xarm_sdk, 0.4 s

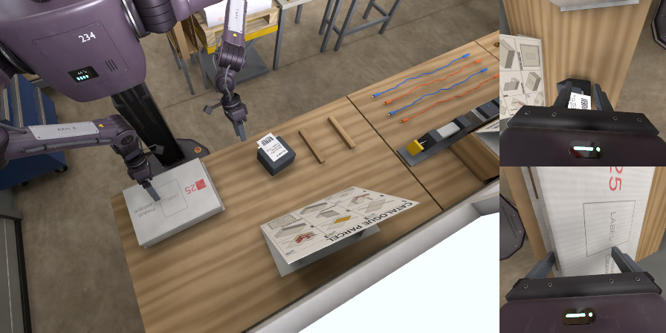R 391 -31 72, 49 0 -87, 87 1 49, 110. L 374 342 154, 50 0 -86, -86 0 -50, 41. Base. Camera 803 160 908, -36 19 -91, 45 89 1
right.set_servo_cartesian([391.4, -31.1, 71.8, 150.9, 0.3, 90.3])
right.set_gripper_position(850)
left.set_servo_cartesian([374.2, 342.4, 154.4, -149.8, 0.0, -89.7])
left.set_gripper_position(319)
base.move(0.0, 0.0, 0.0)

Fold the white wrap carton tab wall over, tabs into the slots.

right.set_servo_cartesian([395.2, -31.3, 68.7, 150.0, 0.2, 90.3])
left.set_servo_cartesian([374.3, 342.7, 154.2, -149.9, 0.0, -89.7])
base.move(0.0, 0.1, 0.0)
